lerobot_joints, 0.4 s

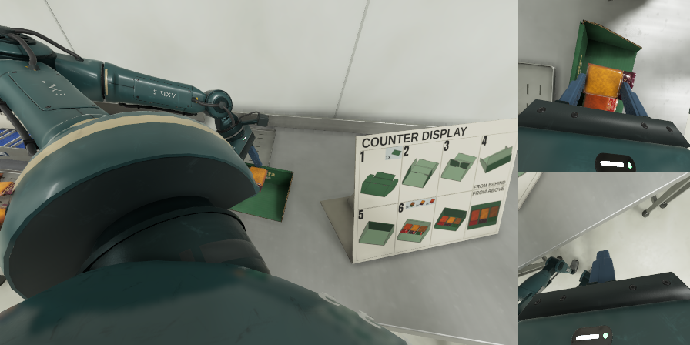R joints 49 56 -48 124 -113 87 21, 432 -198 113, 30 22 -93, 58 -81 0, 0. L joints 62 118 -83 125 -69 50 -50, 276 430 97, 29 -31 -91, -73 -68 1, 63. Torso joints 400. Base. Head 59 44. Camera 72 70 492, 37 61 -69, 85 -52 0
{"right_j1.pos": 49.0, "right_j2.pos": 55.7, "right_j3.pos": -47.9, "right_j4.pos": 124.2, "right_j5.pos": -113.2, "right_j6.pos": 86.6, "right_j7.pos": 21.3, "right_grip.pos": 0, "left_j1.pos": 61.8, "left_j2.pos": 117.9, "left_j3.pos": -82.8, "left_j4.pos": 124.7, "left_j5.pos": -68.5, "left_j6.pos": 50.2, "left_j7.pos": -50.3, "left_grip.pos": 58, "t1.pos": 400.3, "forward.pos": 0.0, "left.pos": 0.0, "turn_left.pos": 0.0, "pan.pos": 58.6, "tilt.pos": 44.0}

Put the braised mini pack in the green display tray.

{"right_j1.pos": 49.1, "right_j2.pos": 55.8, "right_j3.pos": -47.8, "right_j4.pos": 124.2, "right_j5.pos": -113.0, "right_j6.pos": 86.8, "right_j7.pos": 21.3, "right_grip.pos": 1, "left_j1.pos": 60.2, "left_j2.pos": 112.9, "left_j3.pos": -91.6, "left_j4.pos": 121.6, "left_j5.pos": -72.1, "left_j6.pos": 41.1, "left_j7.pos": -52.8, "left_grip.pos": 55, "t1.pos": 398.9, "forward.pos": 0.1, "left.pos": 0.0, "turn_left.pos": 0.0, "pan.pos": 58.6, "tilt.pos": 44.1}
